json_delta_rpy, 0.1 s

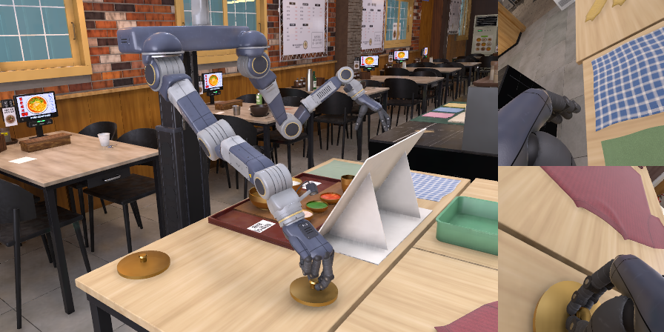R 719 -345 35, 0 0 -100, 99 -13 0, 4, tips 16 36 124, 23 50 124, 6 60 125, -10 41 57, -21 40 52. L 408 550 183, 0 0 -100, -94 -35 0, 96, tips 15 12 123, 21 -106 124, 4 -106 125, -13 -107 122, -28 -104 102. Base. Camera 1167 -1057 547, -64 72 -28, 75 66 -4

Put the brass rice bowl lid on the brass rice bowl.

{"right": {"position": {"x": 0.5, "y": -0.1, "z": 2.5}, "grip": 0.00, "thumb": {"thumb_x": -0.1, "thumb_y": 1.1, "thumb_z": -0.4}, "index": {"index_x": -0.1, "index_y": -1.4, "index_z": 0.2}, "middle": {"middle_x": 0.2, "middle_y": -0.9, "middle_z": -0.3}}}
